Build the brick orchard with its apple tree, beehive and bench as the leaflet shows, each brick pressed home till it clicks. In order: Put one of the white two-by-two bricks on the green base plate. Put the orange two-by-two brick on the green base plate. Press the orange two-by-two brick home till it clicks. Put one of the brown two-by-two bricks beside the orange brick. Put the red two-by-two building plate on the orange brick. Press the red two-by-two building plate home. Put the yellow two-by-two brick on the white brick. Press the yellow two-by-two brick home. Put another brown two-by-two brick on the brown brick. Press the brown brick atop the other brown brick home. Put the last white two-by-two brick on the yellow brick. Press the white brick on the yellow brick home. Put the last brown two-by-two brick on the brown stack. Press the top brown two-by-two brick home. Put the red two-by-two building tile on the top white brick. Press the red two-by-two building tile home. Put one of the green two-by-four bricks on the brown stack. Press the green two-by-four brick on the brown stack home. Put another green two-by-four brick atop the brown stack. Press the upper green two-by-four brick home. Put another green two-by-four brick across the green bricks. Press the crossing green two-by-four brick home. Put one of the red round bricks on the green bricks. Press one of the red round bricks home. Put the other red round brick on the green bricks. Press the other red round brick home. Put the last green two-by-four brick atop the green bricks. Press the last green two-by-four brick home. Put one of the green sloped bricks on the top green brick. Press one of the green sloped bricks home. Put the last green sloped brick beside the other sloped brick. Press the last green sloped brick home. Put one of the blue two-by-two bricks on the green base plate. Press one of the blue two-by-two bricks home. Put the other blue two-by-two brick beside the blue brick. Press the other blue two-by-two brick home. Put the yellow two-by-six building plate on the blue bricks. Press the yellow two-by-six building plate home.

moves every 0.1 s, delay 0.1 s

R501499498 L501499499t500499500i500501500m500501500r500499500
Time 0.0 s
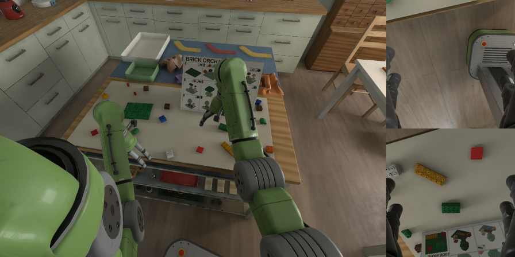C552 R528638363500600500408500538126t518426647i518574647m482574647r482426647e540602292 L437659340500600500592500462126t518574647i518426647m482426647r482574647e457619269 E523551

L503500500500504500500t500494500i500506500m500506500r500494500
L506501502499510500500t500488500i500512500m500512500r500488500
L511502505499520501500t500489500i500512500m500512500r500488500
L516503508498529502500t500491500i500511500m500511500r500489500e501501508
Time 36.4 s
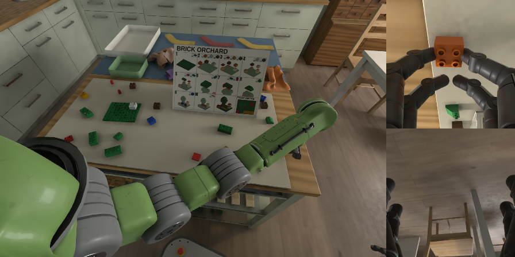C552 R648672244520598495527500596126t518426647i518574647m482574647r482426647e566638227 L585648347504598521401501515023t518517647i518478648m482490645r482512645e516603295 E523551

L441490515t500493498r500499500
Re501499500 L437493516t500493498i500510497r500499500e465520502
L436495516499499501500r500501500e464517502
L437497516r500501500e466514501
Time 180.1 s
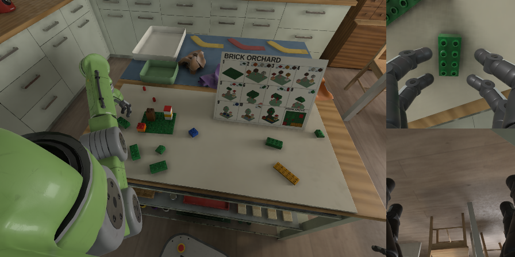C552 R649672241520598494528500596126t518426647i518574647m482574647r482426647e567637226 L418648381501600500441500420044t519534646i518475646m482474646r482526646e443598309 E524552

Li500495501m500495501r500504501
Lt500499500
hold
L501499499r500502500
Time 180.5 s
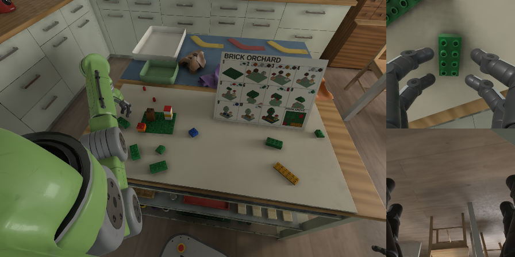C552 R649672241520598494528500596126t518426647i518574647m482574647r482426647e567637226 L418648381500600500440500420044t519530647i518471647m482471647r482529646e443598310 E524552

hold
hold
hold
L500504500
L499509500501500501500
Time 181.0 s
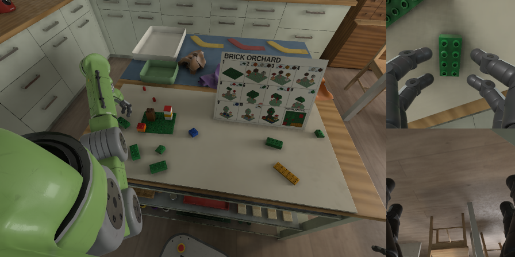C552 R649672241520598494528500596126t518426647i518574647m482574647r482426647e567637226 L418648381500600500440500420044t519530647i518470647m482470647r482530646e443598310 E524552

L499514500
L500516499
L500513499500500500500e500511501
L500509499
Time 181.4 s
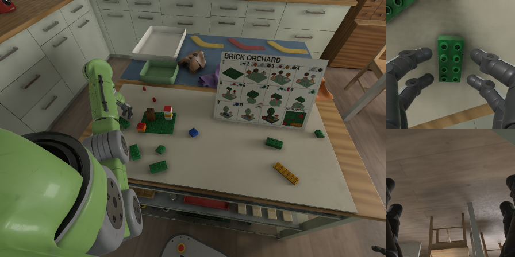C552 R649672241520598494528500596126t518426647i518574647m482574647r482426647e567637226 L418654382500600500440500420044t519530647i518470647m482470647r482530646e443602309 E524552

L500504500
hold
hold
Lt500497500i500503500m500503500r500498500
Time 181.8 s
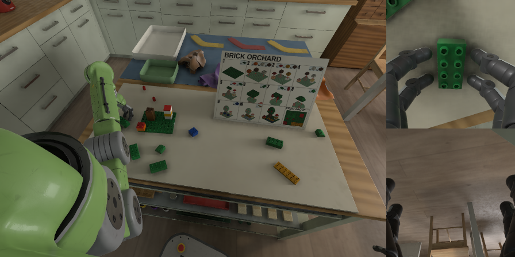C552 R649671241520598494528500596126t518426647i518574647m482574647r482426647e567637226 L418655382500600500440500420044t519530647i518470647m482470647r482530646e443602309 E524552

Lt500492500i500509500m500509500r500492500
Lt500488500i500511500m500511500r500488500
Lt500497499i500505499m500505499r500495499
Lt500501500i500501500m500502500r500499500
Lt500497499i500506498m500506498r500496499
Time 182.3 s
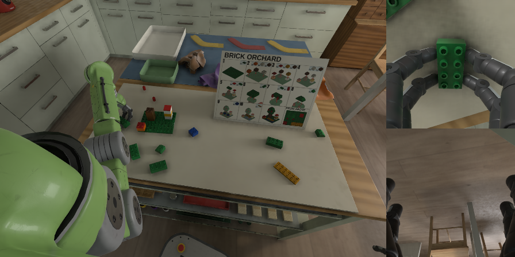C552 R649671241520598494528500596126t518426647i518574647m482574647r482426647e567637226 L418655382500600500440500420031t519524646i518477647m482477647r482523646e443602309 E524552

Lt500492498i500511497m500511497r500490497
Lt500489497i500515495m500515495r500485495
hold
Lr500486496
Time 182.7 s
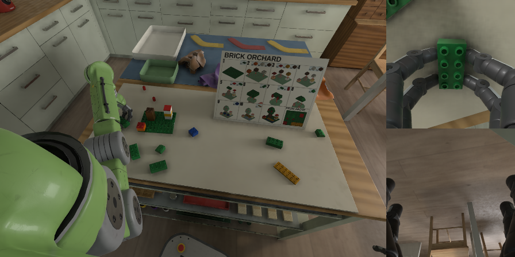C552 R649671241520598494528500596126t518426647i518574647m482574647r482426647e567637226 L418655382500600500440500420027t519522646i518479646m482479646r482522646e443602309 E524552

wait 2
L500495499
L501488498
L504477498500499500500
Re498493500 L510469499500498499500e501492501
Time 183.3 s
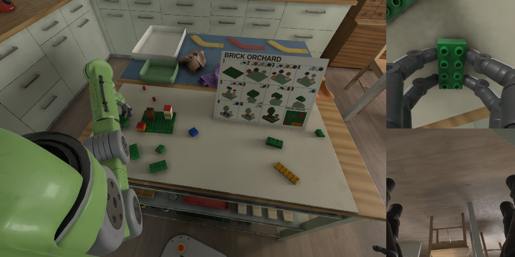C552 R649671241520598494528500596126t518426647i518574647m482574647r482426647e567637226 L418650381500600501441500419027t519522646i518479646m482479646r482522646e444600309 E524552

L521464500499496499500
L533463500499494499500
L543468501499493499500
L550475502499493499500
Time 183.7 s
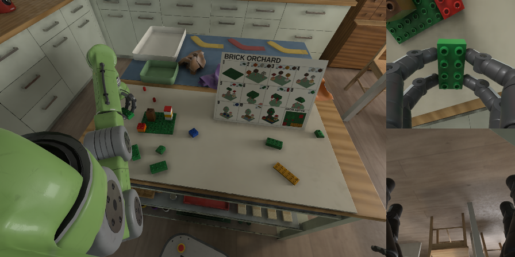C552 R649672241520598494528500596126t518426647i518574647m482574647r482426647e566636226 L431637382500600500447501415027t519522646i518479646m482479646r482522646e449594309 E524552

L555483502499493499500e522489502
Re501502500 L556488502500494499500e522494501
L555492502500494500500e522498502
L551493502500494500500e521498503
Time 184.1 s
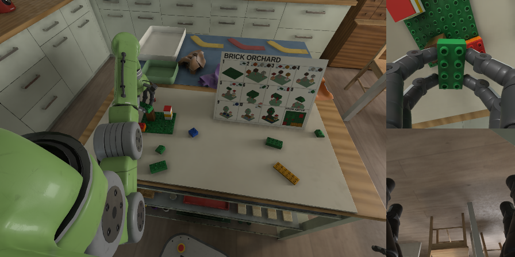C552 R649672241520598494528500596126t518426647i518574647m482574647r482426647e566636226 L451631383501600500454500411027t519522646i518479646m482479646r482522646e455590309 E524552

L539495501500496500500
L525496500500498500500
L512498499
hold
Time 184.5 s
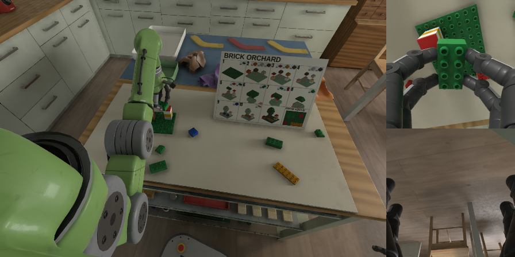C552 R649671241520598494528500596126t518426647i518574647m482574647r482426647e566636226 L466629384499600500459500409027t519522646i518479646m482479646r482522646e462588310 E524552

hold
hold
hold
hold
B498505500
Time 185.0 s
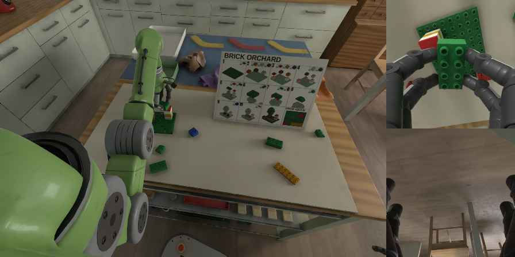C552 R649671241520598494528500596126t518426647i518574647m482574647r482426647e566636226 L466629384500600500459500409027t519522646i518479646m482479646r482522646e463588310 E524552

B494514500
B489524500
B485534500
B481543500
